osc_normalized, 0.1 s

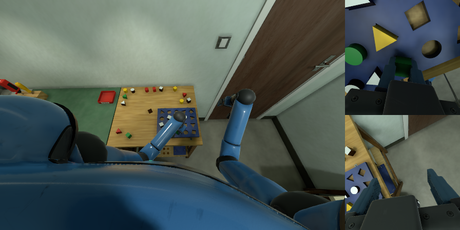R 586 -215 1030, 43 0 -90, 0 -100 0, 94. L 417 59 821, 0 0 -100, -40 -92 0, 28. Base. Camera 94 17 1636, 48 13 -87, 25 -97 0

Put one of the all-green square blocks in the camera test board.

[0.000, 0.000, 0.000, 0.000, 0.000, 0.000, -1.00, 0.000, 0.000, 0.000, 0.000, 0.000, 0.000, 0.09, 0.000, 0.000, 0.000]
